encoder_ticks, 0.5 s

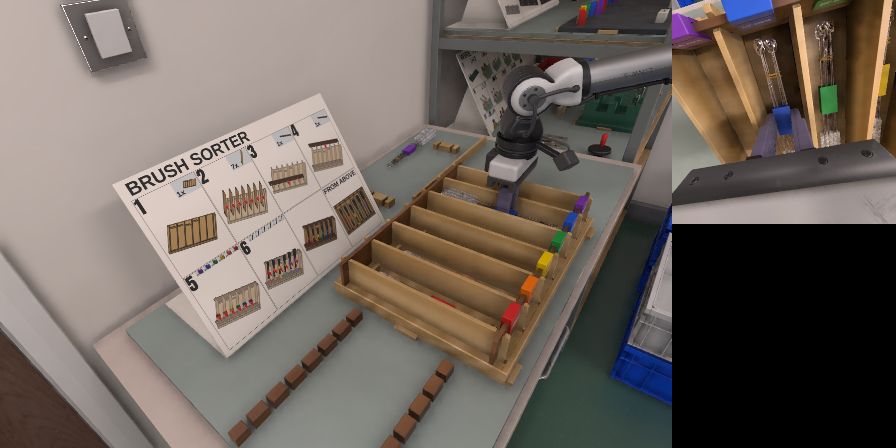R joints 90 103 -94 123 -81 80 32, 596 -192 874, 0 0 -100, 0 100 0, 20. Torso joints 596. Base. Camera 404 451 1308, 58 -58 -58, -75 -65 -10
3070,3224,979,3450,1127,2953,2411,20,596,0,0,2048

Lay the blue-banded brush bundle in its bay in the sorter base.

3065,3211,953,3451,1100,2937,2417,0,596,0,0,2048
